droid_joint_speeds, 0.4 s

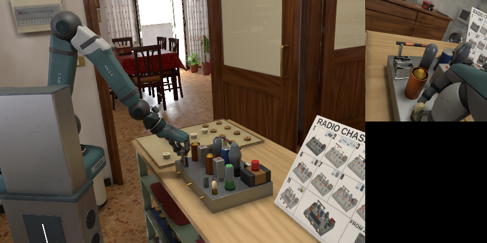R joints 77 6 146 -13 31, 183 -390 910, 33 -6 -94, -19 -98 -1, 3, tips 12 32 124, 19 56 125, 7 44 69. Torso joints 582. Base. Camera -944 -661 1422, 92 21 -32, 20 -98 -8

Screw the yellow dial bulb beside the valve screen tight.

[0.00, 0.00, 0.00, 0.00, 0.00, 0.91, -0.003, -0.036, 0.008, -0.006, 0.039, 0.009, 0.000, 0.000, 0.000, 0.000, 0.000, 0.000, 0.000]
